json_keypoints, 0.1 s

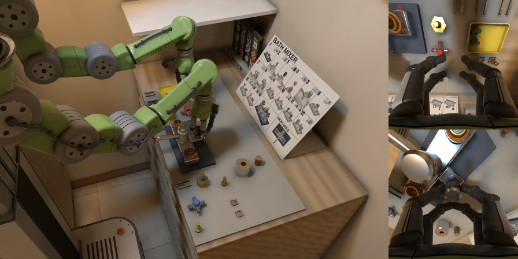R 558 39 93, 0 0 -100, 72 69 0, 24, tips 19 -20 146, 18 20 146, -18 4 140, -18 -6 141. L 564 265 124, 0 0 -100, 0 100 0, 27, tips 19 22 146, 18 -22 147, -18 -21 146, -18 21 146. Base. Camera 280 -682 896, 22 66 -72, 95 -32 0
{"right": {"points": [558.5, 39.4, 212.7, 542.6, 23.9, 92.8, 574.2, 54.0, 92.6], "thumb": [18.6, -19.6, 146.0], "index": [18.4, 19.9, 145.9], "middle": [-18.4, 4.2, 140.2], "ring": [-18.4, -6.2, 140.5]}, "left": {"points": [564.2, 265.2, 243.7, 563.9, 288.8, 123.7, 564.0, 241.5, 123.7], "thumb": [18.7, 21.7, 146.4], "index": [18.4, -21.6, 146.9], "middle": [-18.4, -20.9, 146.5], "ring": [-18.4, 21.2, 146.4]}, "base": [0.0, 0.0, 0.000]}

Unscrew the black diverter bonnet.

{"right": {"points": [562.8, 46.0, 213.7, 557.3, 32.3, 93.7, 568.1, 58.6, 93.6], "thumb": [18.6, 0.4, 138.0], "index": [18.4, -9.1, 132.9], "middle": [-18.4, -7.8, 135.2], "ring": [-18.4, 5.8, 135.5]}, "left": {"points": [564.0, 265.2, 243.8, 563.8, 288.6, 123.8, 563.8, 241.6, 123.8], "thumb": [18.7, 21.8, 146.4], "index": [18.4, -21.7, 147.1], "middle": [-18.4, -20.3, 146.5], "ring": [-18.4, 20.8, 146.6]}, "base": [0.0, 0.1, 0.000]}
